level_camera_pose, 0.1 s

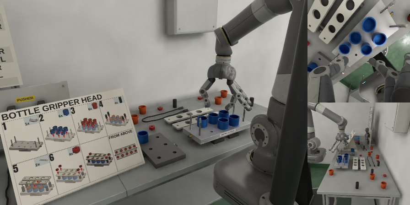R 261 363 908, -6 100 -5, 95 4 -31, 59, tips 0 -42 175, 30 124 157, 0 40 178, -30 120 161. Base. Camera 524, -1 36 93, 100 4 0
R565591477494600495595504469059t500500500i500500500m500500500r500500500 B500500500

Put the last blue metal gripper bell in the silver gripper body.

R555588476493600494595505469059r500503497
